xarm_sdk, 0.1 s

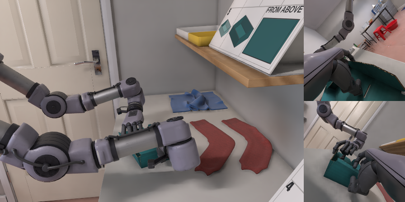R 613 -108 40, 1 56 -83, 2 83 56, 13, tips 16 27 108, 22 65 110, 5 44 74, -11 40 66, -27 37 60. L 544 -6 21, -3 -47 -88, 43 79 -44, 32, tips 16 -17 116, 24 -85 119, 5 -44 74, -11 -40 66, -27 -37 59. Base. Camera 413 -789 490, 25 90 -35, 95 -29 -6
right.set_servo_cartesian([613.3, -107.9, 40.2, 145.8, -0.1, 178.8])
right.set_gripper_position(112)
right.move_thumb(16.0, 26.5, 108.4)
right.move_index(22.5, 64.8, 109.6)
right.move_middle(5.0, 43.6, 74.4)
right.move_ring(-11.3, 40.0, 66.3)
right.move_little(-27.0, 37.3, 59.9)
left.set_servo_cartesian([543.6, -5.7, 21.1, -153.6, 10.4, 156.2])
left.set_gripper_position(287)
left.move_thumb(16.0, -17.0, 115.9)
left.move_index(24.1, -85.0, 119.2)
left.move_middle(5.0, -43.9, 74.3)
left.move_ring(-11.3, -40.0, 66.0)
left.move_little(-26.9, -37.1, 59.2)
base.move(0.0, 0.0, 0.0)

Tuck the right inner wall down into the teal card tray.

right.set_servo_cartesian([613.0, -106.7, 43.1, 140.5, 0.0, 180.3])
right.set_gripper_position(95)
right.move_thumb(16.2, 28.0, 108.2)
right.move_index(22.6, 64.5, 109.5)
right.move_middle(5.0, 43.7, 74.8)
right.move_ring(-11.4, 39.6, 65.9)
right.move_little(-27.2, 37.2, 60.0)
left.set_servo_cartesian([540.7, -8.4, 12.2, -153.2, 10.1, 157.8])
left.set_gripper_position(420)
left.move_thumb(15.0, -1.0, 117.9)
left.move_index(23.9, -84.6, 119.2)
left.move_middle(5.0, -44.1, 74.1)
left.move_ring(-11.3, -40.7, 65.8)
left.move_little(-27.1, -37.0, 59.3)
base.move(0.1, 0.0, 0.0)
